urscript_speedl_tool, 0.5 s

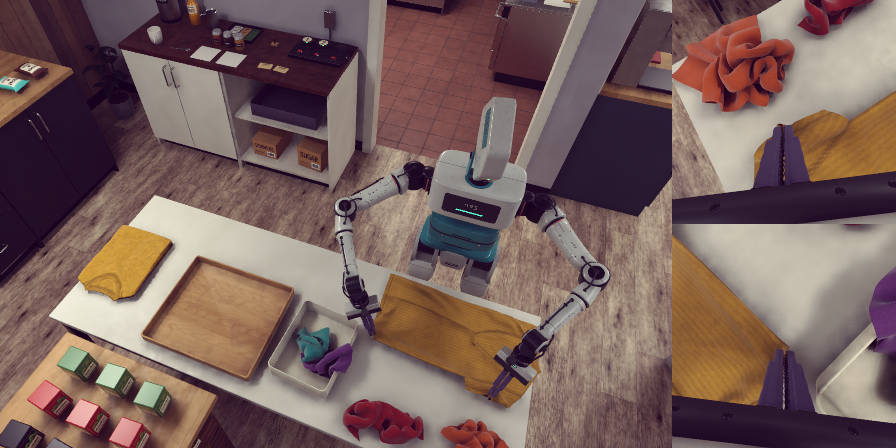R 131 1663 835, 28 93 -23, -95 25 -16, 4. L 545 1638 587, -37 87 -33, -66 1 75, 3. Base. Camera 1721, 0 77 64, 100 1 0

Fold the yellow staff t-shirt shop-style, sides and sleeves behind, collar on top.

speedl(in_tool([-0.034, -0.033, -0.021, 0.10, 0.05, -0.56]), a=5) # right
rq_move(253) # right
speedl(in_tool([-0.076, 0.053, -0.096, 0.07, 0.05, -0.14]), a=5) # left
rq_move(253) # left
set_base([0.000, 0.000, 0.000])
